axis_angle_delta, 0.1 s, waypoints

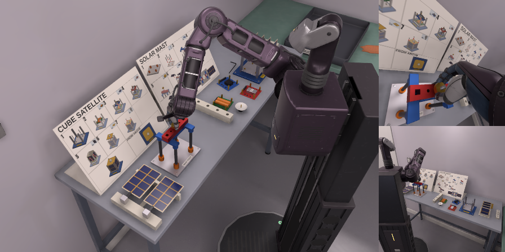R 458 -111 186, 0 0 -100, 35 -94 -1, 20, tips 8 23 104, 20 53 104, 6 58 105, -8 36 47, -18 35 43. Base. Camera 347 788 1099, 4 -70 -71, -100 -6 0

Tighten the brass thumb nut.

position: -0.2 -0.2 0.1; rotation: -0.10 0.28 -0.95 0.3; gripper: 2.8; thumb: -0.1 -0.5 0.0; index: 0.0 0.4 0.0; middle: 0.0 0.5 0.0; ring: 0.0 -0.1 0.1; little: 0.0 0.0 0.0
base: 0.0 0.1 0.0
